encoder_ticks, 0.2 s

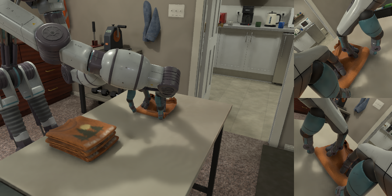R joints 75 -1 -64 28 99 -79 -98, 771 113 30, -5 11 -99, -41 90 12, 37, tips 22 29 153, 30 87 154, 6 87 155. L joints 28 0 -25 97 -38 -100 71, 656 119 30, 6 10 -99, -54 -83 -12, 37, tips 22 -29 153, 30 -87 155, 6 -86 155. Torso joints 540. Base. Camera 1139 -802 515, -40 83 -39, 90 44 1
2904,2036,1317,2364,3180,1153,934,37,22,29,153,30,87,154,6,87,155,2366,2052,1764,3156,1621,905,2856,37,22,-29,153,30,-87,155,6,-86,155,540,0,0,2048

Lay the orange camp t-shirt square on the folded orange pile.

2904,2027,1318,2341,3178,1154,921,37,22,30,153,30,86,154,6,87,155,2362,2052,1764,3150,1621,913,2861,37,21,-29,153,30,-87,155,6,-87,155,539,0,0,2048
